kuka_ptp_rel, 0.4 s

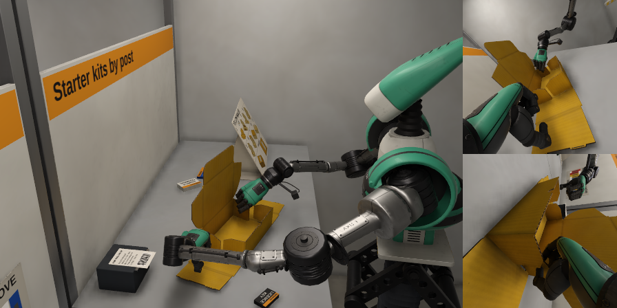R joints 27 42 -38 112 36 -50 -41, 527 -123 40, 62 -18 -77, 28 96 0, 0, tips 17 36 105, 20 50 107, 6 46 62, -10 43 56, -22 42 51. L joints 68 45 -71 55 137 -78 -94, 545 214 68, 0 -40 -92, -1 92 -40, 8, tips 16 -16 107, 20 -35 72, 6 -43 74, -10 -40 66, -21 -39 60. Torso joints 298. Base. Camera 190 1163 809, 26 -89 -38, -96 -28 0

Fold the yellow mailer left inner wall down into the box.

L: PTP_REL {A1 5.17, A2 -0.91, A3 -9.05, A4 4.55, A5 -18.76, A6 5.13, A7 10.02}
L: GRIP(8.0)
